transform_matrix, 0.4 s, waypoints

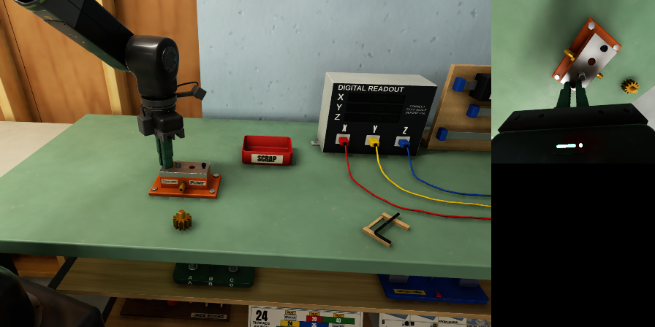R 456 -75 65, 0 1 -100, -53 -85 -1, 9. Camera -69 -455 415, 82 30 -49, 35 -94 2
matrix: 0.846 -0.533 0.004 0.456 -0.533 -0.846 0.010 -0.075 -0.002 -0.010 -1.000 0.065; gripper: 0.009

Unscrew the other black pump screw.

matrix: 0.889 -0.457 0.005 0.455 -0.457 -0.889 0.008 -0.075 0.000 -0.010 -1.000 0.066; gripper: 0.008
